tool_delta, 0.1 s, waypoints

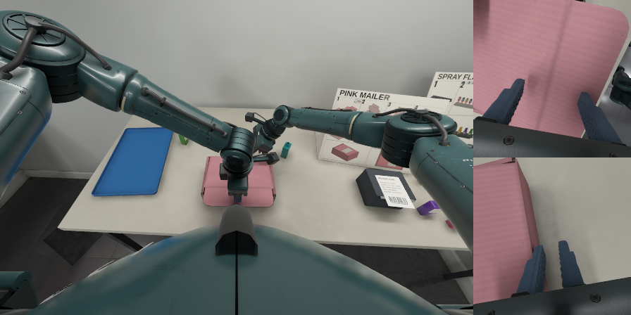R 37 522 463, -55 84 4, 3 -3 100, 18. L 4 467 283, 0 99 17, -1 17 -99, 70. Base. Head 0 50. Camera 596, 0 77 64, 100 0 0

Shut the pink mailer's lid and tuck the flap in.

R500501500500499500500 L500500500500500500499 B500499500 E501500
